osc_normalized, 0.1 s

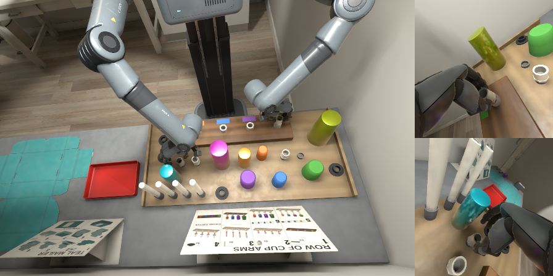R 509 -193 102, 0 0 -100, 16 -99 0, 50, tips 17 14 124, 27 80 125, 6 81 124, -16 80 121. L 389 254 107, 0 0 -100, 5 -100 0, 21, tips 18 -26 123, 25 -66 125, 6 -63 124, -14 -42 57. Base. Camera 848 23 948, -44 -9 -89, 9 99 -14

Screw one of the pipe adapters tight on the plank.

[0.000, 0.000, 0.000, 0.000, 0.000, 0.000, -0.05, 0.000, 0.000, 0.000, 0.000, 0.000, 0.000, 0.000, 0.000, 0.000, 0.000, 0.000, 0.000, 0.000, 0.000, 0.000, 0.006, -0.004, -0.318, 0.87, 0.000, 0.000, 0.000, 0.000, 0.000, 0.000, 0.000, 0.000, 0.000, 0.000, 0.000, 0.000, 0.000, 0.000, 0.000]
